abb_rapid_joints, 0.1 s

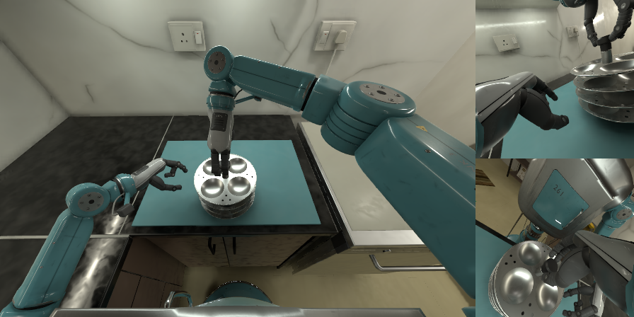R joints 98 -3 -86 58 125 -105 -103, 420 35 189, -1 1 -100, -99 17 1, 35, tips 15 22 124, 24 72 125, 6 72 125. L joints 0 29 3 125 63 -53 0, 446 185 83, 22 -58 -79, -87 24 -42, 25, tips 16 -19 125, 16 -74 126, 6 -43 74. Torso joints 306. Base. Head 0 48. Camera 147 0 510, 67 0 -74, 0 -100 0
T_ROB_R: MoveAbsJ [98.4,-2.7,-85.7,58.0,125.1,-104.9,-103.2], vmax, fine, tool0;
T_ROB_R: g_MoveTo 34.9;
T_ROB_R: Set_thumb [15.0,22.0,124.3];
T_ROB_R: Set_index [24.3,72.0,124.9];
T_ROB_R: Set_middle [6.4,71.8,124.8];
T_ROB_L: MoveAbsJ [-0.1,29.3,3.3,125.2,62.7,-52.8,-0.2], vmax, fine, tool0;
T_ROB_L: g_MoveTo 25.1;
T_ROB_L: Set_thumb [15.5,-18.7,124.6];
T_ROB_L: Set_index [15.6,-74.3,125.9];
T_ROB_L: Set_middle [6.2,-43.2,74.1];
Set_torso [306.3];
Set_base [0.0,0.0,0.0];
Set_head [0.0,48.0];

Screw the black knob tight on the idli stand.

T_ROB_R: MoveAbsJ [98.9,0.5,-86.4,61.8,126.8,-99.8,-96.2], vmax, fine, tool0;
T_ROB_R: g_MoveTo 26.4;
T_ROB_R: Set_thumb [15.0,26.7,124.3];
T_ROB_R: Set_index [24.3,68.0,124.9];
T_ROB_R: Set_middle [6.4,67.9,124.8];
T_ROB_L: MoveAbsJ [0.0,29.2,3.3,125.4,62.5,-53.0,0.0], vmax, fine, tool0;
T_ROB_L: g_MoveTo 24.9;
T_ROB_L: Set_thumb [15.6,-18.8,124.6];
T_ROB_L: Set_index [15.5,-74.2,125.9];
T_ROB_L: Set_middle [5.7,-43.9,74.0];
